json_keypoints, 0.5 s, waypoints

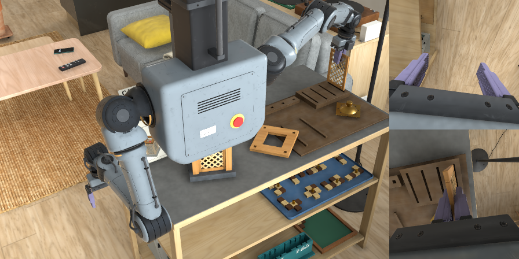R 333 -866 989, 15 0 -99, 1 -100 1, 10. L 275 280 781, 0 0 -100, 0 100 0, 94. Base. Camera -991 533 1966, 72 -36 -59, -48 -87 -5
{"right": {"points": [314.7, -865.6, 1107.3, 332.5, -851.3, 988.6, 332.9, -880.9, 988.8]}, "left": {"points": [274.9, 279.8, 901.2, 274.9, 336.8, 781.2, 274.9, 222.8, 781.3]}, "base": [0.0, 0.0, 0.000]}

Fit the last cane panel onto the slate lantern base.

{"right": {"points": [247.9, -719.9, 1226.7, 265.5, -706.8, 1107.9, 265.8, -733.4, 1108.0]}, "left": {"points": [274.8, 279.8, 901.3, 274.8, 336.8, 781.3, 274.8, 222.8, 781.3]}, "base": [0.1, 0.0, 0.000]}
